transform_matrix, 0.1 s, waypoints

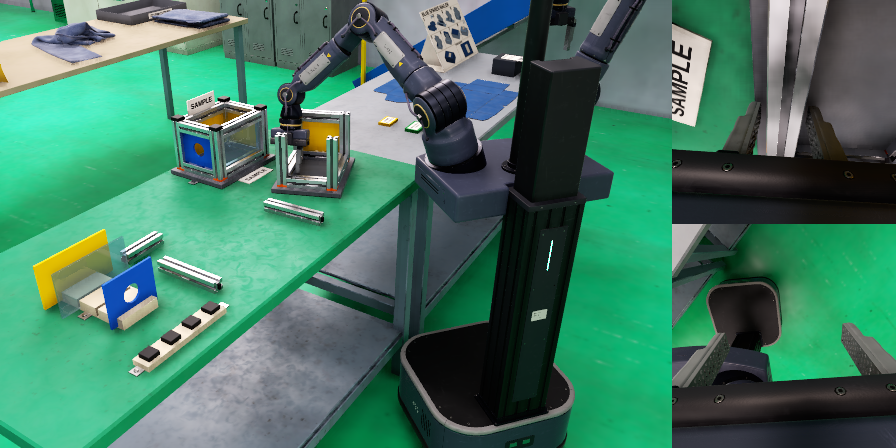R 333 -295 351, 0 0 -100, 0 -100 0, 110. L 382 536 36, -23 13 -96, -47 -88 0, 44. Base. Camera -1457 961 888, 83 -26 -49, -30 -95 0
right matrix: 1.000 0.000 -0.002 0.333 0.000 -1.000 0.000 -0.295 -0.002 0.000 -1.000 0.351; gripper: 0.110
left matrix: 0.851 -0.472 -0.233 0.382 -0.455 -0.882 0.125 0.536 -0.264 -0.001 -0.964 0.036; gripper: 0.044
base: 0.000 0.000 0.000

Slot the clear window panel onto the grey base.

right matrix: 1.000 0.000 -0.001 0.333 0.000 -1.000 0.001 -0.296 -0.001 -0.001 -1.000 0.351
left matrix: 0.850 -0.473 -0.231 0.381 -0.456 -0.881 0.123 0.536 -0.262 0.001 -0.965 0.055
